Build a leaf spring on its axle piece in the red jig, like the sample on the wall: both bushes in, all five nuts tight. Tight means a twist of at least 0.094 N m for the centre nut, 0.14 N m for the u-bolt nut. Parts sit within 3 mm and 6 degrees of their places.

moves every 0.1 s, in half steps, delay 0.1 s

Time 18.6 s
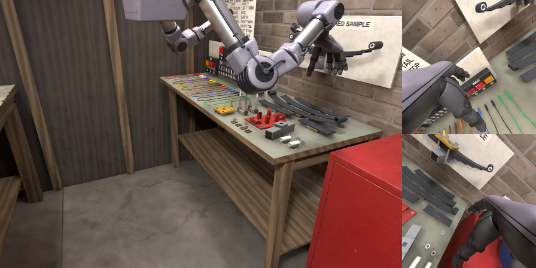C525 R611554501500600500591500541096t515488623i526605624m505606625r484606622l460602603e540544439 L554554664500600500409500459096t515512623i526395624m505394625r484394622l460398603e471539613

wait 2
R498500503504502500500
R494500510511504502500
R489498517516506505500
R485498524524508508500
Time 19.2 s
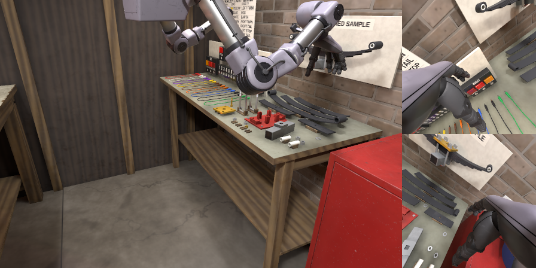C525 R610554503499600507592499539096t515488623i526605624m505606625r484606622l460602603e539544438 L554554664500600500409500459096t515512623i526395624m505394625r484394622l460398603e471539613

R481496530531510510500
R476494534536512513500
R473488540543516518500
R468482544551518525500
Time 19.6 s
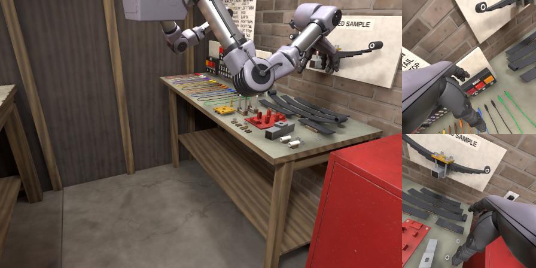C525 R606552510493596528595498532096t515488623i526605624m505606625r484606622l460602603e537545437 L554554664500600500409500459096t515512623i526395624m505394625r484394622l460398603e471539613

R465476544556520531500
R463466543562524537500
R462460538565526543500
R463450533569528553500
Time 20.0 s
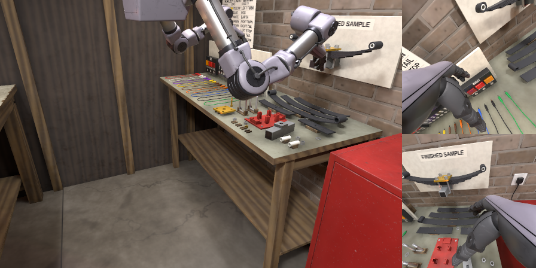C525 R597544521479568570598513516096t515488623i526605624m505606625r484606622l460602603e532546433 L554554664500600500409500459096t515512623i526395624m505394625r484394622l460398603e471539613

R467442526573530560500
R473436516577530570500
R482432503577530577500
R493430489579530585500
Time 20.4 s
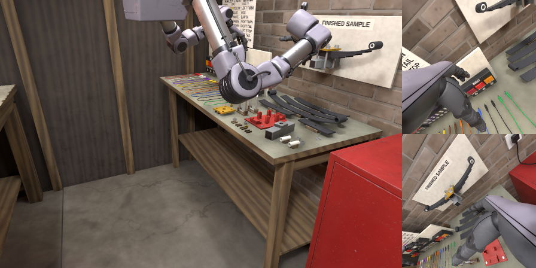C525 R591529526479511597585551513096t515488623i526605624m505606625r484606622l460602603e526547428 L554554664500600500409500459096t515512623i526395624m505394625r484394622l460398603e471539613

R503434476579528592500
R515440462584528600500
R525450449582526603500
R533462436583524609500
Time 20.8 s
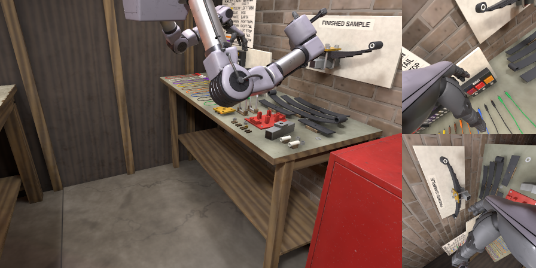C525 R595514519513451586541582540096t515488623i526605624m505606625r484606622l460602603e519547422 L554554664500600500409500459096t515512623i526395624m505394625r484394622l460398603e471539613

R541478427584522610500
R545494417587522614500
R545512413587522614500
R542530411585522613500
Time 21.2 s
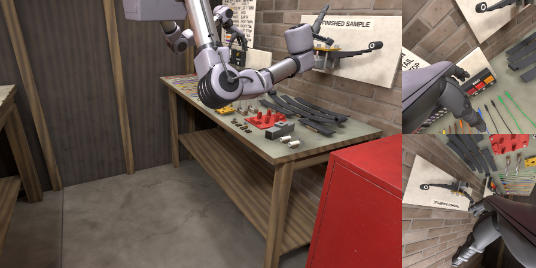C525 R605511503563441550495562578096t515488623i526605624m505606625r484606622l460602603e513546418 L554554664500600500409500459096t515512623i526395624m505394625r484394622l460398603e471539613

R535548414583524609500
R527562415584526607500
R517574421582528603500
R505582428578528598500
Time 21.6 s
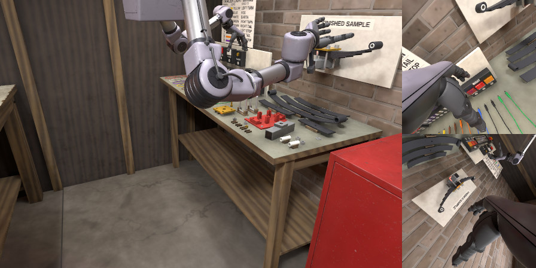C525 R613523484598488513487497599096t515488623i526605624m505606625r484606622l460602603e505543410 L554554664500600500409500459096t515512623i526395624m505394625r484394622l460398603e471539613

R495588433572530595500
R482592442566532591500
R473590450558534584500
R466584457551534577500
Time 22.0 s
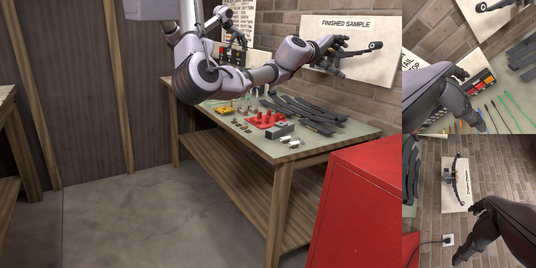C525 R610547469583556503532449580096t515488623i526605624m505606625r484606622l460602603e498537401 L554554664500600500409500459096t515512623i526395624m505394625r484394622l460398603e471539613

R459578464543532570500
R457570471537530561500
R458562476531528555500
R462550481525526547500
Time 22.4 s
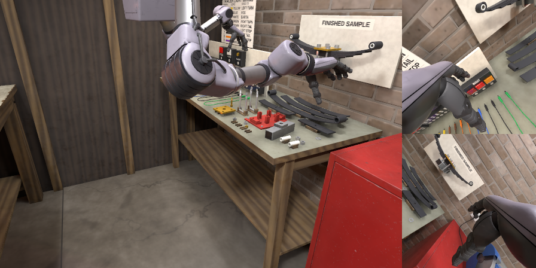C525 R601561463554584508566451557096t515488623i526605624m505606625r484606622l460602603e495533397 L554554664500600500409500459096t515512623i526395624m505394625r484394622l460398603e471539613

R466540486519522538500
R471530489513516527500
R480520494508510517500
R490510496504506509500
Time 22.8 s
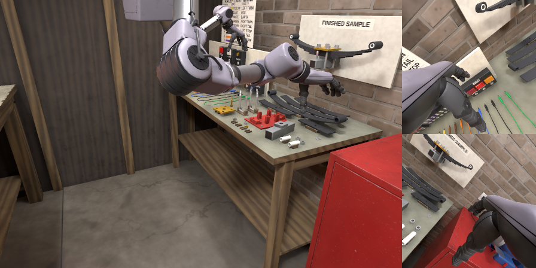C525 R593570461533593514585464540096t515488623i526605624m505606625r484606622l460602603e492530395 L554554664500600500409500459096t515512623i526395624m505394625r484394622l460398603e471539613

hold
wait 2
Rm500497500
R500500500m500480498r501487501l501497502
Rm500453483r503461494l505476506
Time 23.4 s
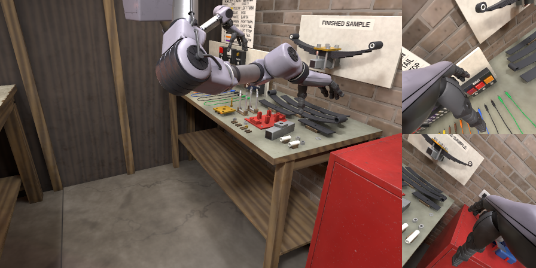C525 R593570461532594514586466538096t515488623i526605624m505606625r484606622l460602603e492530395 L554554664500600500409500459096t515512623i526395624m505394625r484394622l460398603e471539613

Ri500499500m500444459r505439468l512445493
Rm500459454r504448450l512439465
Rm500483466r501474452l507462452
Rl502488465
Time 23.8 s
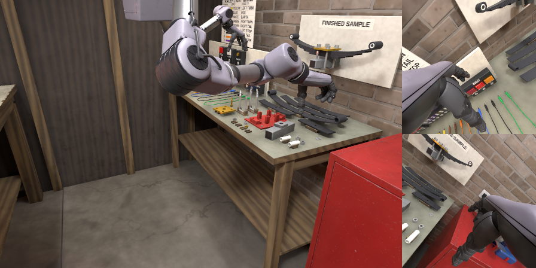C525 R593570461532594514586465539072t515488623i526604625m505545583r489541584l473540586e492530395 L554554664500600500409500459096t515512623i526395624m505394625r484394622l460398603e471539613

hold
Rt500501500i500497501l500501495
R504500512498488503500t500504501r500500499 L497502493
R510498525494474506500t500506502i499491502m500500499r500500499 L493504484
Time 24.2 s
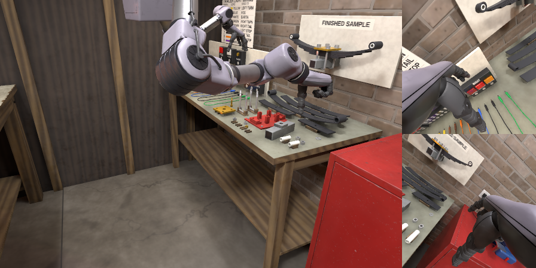C525 R593571461531594514585466539070t515489623i526603625m505543575r489540567l473537561e493530395 L554554664500600500409500459096t515512623i526395624m505394625r484394622l460398603e471539612

R515496536491464506500t500502501i500497501 L491504477
R513498539490462505500t500506500i500496500 L488504474
R512498541490460505500i500497499 L485504472
R515498540489458507500t500505500 L484506466
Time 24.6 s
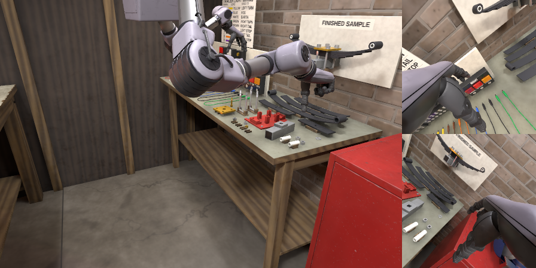C525 R595570468524596515574472561062t515493624i525597626m505543574r489540566l473538559e502533398 L552555659500600500409500459096t515512623i526395624m505394625r484394622l460398603e467542610

R517498541489458507500t500506500i500495500 L481508459
R516498543489460507500t500506499i500494500 L480508457
R513500543490460508500t500509499i499491500 L478508456
R513500546490460508500t500510500i500495500 L477510455
